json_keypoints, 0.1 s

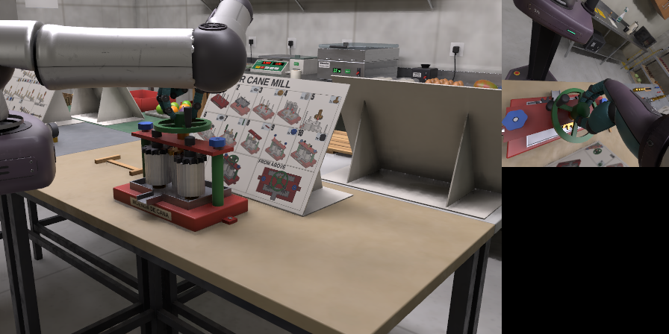R 453 127 206, -3 -2 -100, -92 39 1, 27, tips 16 26 124, 24 68 126, 6 68 126, -10 43 56, -22 41 51. Base. Camera 3 -839 391, 52 81 -28, 84 -54 1
{"arm": {"points": [456.1, 129.8, 326.3, 474.8, 118.1, 206.0, 431.4, 136.2, 206.7], "thumb": [15.8, 25.8, 124.3], "index": [24.2, 67.7, 125.5], "middle": [6.4, 67.9, 125.8], "ring": [-9.9, 42.8, 55.8], "little": [-21.7, 41.4, 50.6]}, "base": [0.0, 0.0, 0.000]}

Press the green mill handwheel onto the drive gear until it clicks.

{"arm": {"points": [455.9, 130.0, 319.5, 467.6, 121.1, 199.3, 438.0, 133.5, 199.8], "thumb": [18.3, 53.8, 114.3], "index": [21.9, 53.2, 120.9], "middle": [5.8, 53.0, 120.4], "ring": [-10.4, 42.3, 56.2], "little": [-21.1, 40.6, 51.3]}, "base": [-0.1, -0.1, 0.000]}
